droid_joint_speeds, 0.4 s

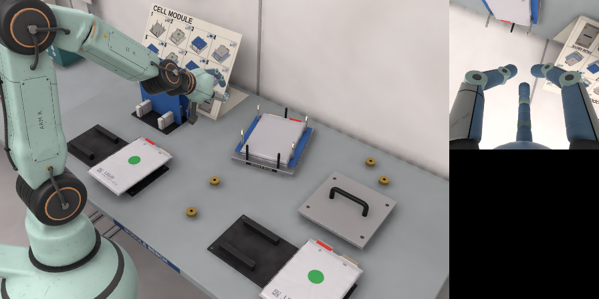R joints 39 -3 133 -35 -14 -45, 403 -307 246, 68 -45 -58, 62 77 14, 24, tips 0 -20 147, 17 10 146, -17 10 146. Torso joints 255. Base. Camera -670 -507 991, 74 13 -66, 16 -99 -2

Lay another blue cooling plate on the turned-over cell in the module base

[-0.64, -0.01, -0.41, 0.03, 1.00, -1.22, 0.83, 0.000, 0.000, 0.000, 0.000, 0.000, 0.000, 0.000, 0.000, 0.000, 0.000, 0.000, 0.000, 0.000]
